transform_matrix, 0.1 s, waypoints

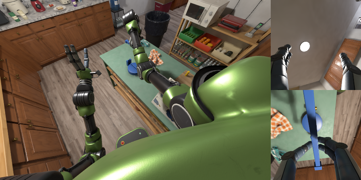R 757 -339 320, 10 9 -99, -26 96 6, 10, tips 0 -15 145, 12 11 145, -12 11 146. L 556 48 535, 61 -23 76, 72 -26 -65, 126, tips 0 75 145, 12 -74 147, -12 -74 147. Base. Camera 95 -30 818, 45 -22 -87, -43 -90 0
right matrix: -0.961 -0.260 0.096 0.757 -0.252 0.964 0.089 -0.339 -0.116 0.061 -0.991 0.320; gripper: 0.010; thumb: 0.000 -0.015 0.145; index: 0.012 0.011 0.145; middle: -0.012 0.011 0.146
left matrix: -0.343 0.718 0.606 0.556 -0.939 -0.258 -0.226 0.048 -0.006 -0.647 0.763 0.535; gripper: 0.126; thumb: 0.000 0.075 0.145; index: 0.012 -0.074 0.147; middle: -0.012 -0.074 0.147
base: 0.000 0.000 0.000

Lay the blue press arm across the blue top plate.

right matrix: -0.961 -0.255 0.102 0.757 -0.247 0.965 0.087 -0.339 -0.120 0.059 -0.991 0.250; gripper: 0.000; thumb: 0.000 0.010 0.132; index: 0.012 -0.012 0.133; middle: -0.012 -0.011 0.135
left matrix: -0.343 0.718 0.606 0.556 -0.939 -0.258 -0.226 0.048 -0.005 -0.647 0.763 0.535
